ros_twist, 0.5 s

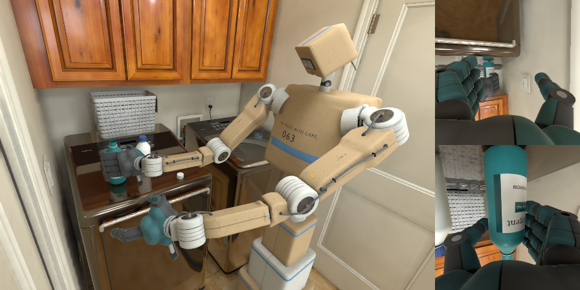R 695 -563 140, 37 -91 -19, 93 38 -2, 71, tips 0 -52 180, 43 45 184, 14 45 184, -14 45 184, -43 45 184. L 713 -166 87, 28 -86 -42, 95 30 2, 127, tips 0 78 181, 43 -75 184, 14 -75 184, -14 -75 184, -43 -75 184. Camera 864 440 648, -56 -72 -41, -81 58 7

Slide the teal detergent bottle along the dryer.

right_twist: {linear: {x: -0.059, y: 0.061, z: -0.009}, angular: {x: 0.01, y: 0.00, z: 0.00}}
right_gripper: {position: 0.057}
right_thumb: {thumb_x: 0.000, thumb_y: 0.000, thumb_z: 0.000}
right_index: {index_x: 0.000, index_y: 0.000, index_z: 0.000}
right_middle: {middle_x: 0.000, middle_y: 0.000, middle_z: 0.000}
right_ring: {ring_x: 0.000, ring_y: 0.000, ring_z: 0.000}
right_little: {little_x: 0.000, little_y: 0.000, little_z: 0.000}
left_twist: {linear: {x: -0.002, y: 0.001, z: 0.001}, angular: {x: 0.00, y: 0.00, z: 0.00}}
left_gripper: {position: 0.128}
left_thumb: {thumb_x: 0.000, thumb_y: 0.000, thumb_z: 0.000}
left_index: {index_x: 0.000, index_y: 0.000, index_z: 0.000}
left_middle: {middle_x: 0.000, middle_y: 0.000, middle_z: 0.000}
left_ring: {ring_x: 0.000, ring_y: 0.000, ring_z: 0.000}
left_little: {little_x: 0.000, little_y: 0.000, little_z: 0.000}
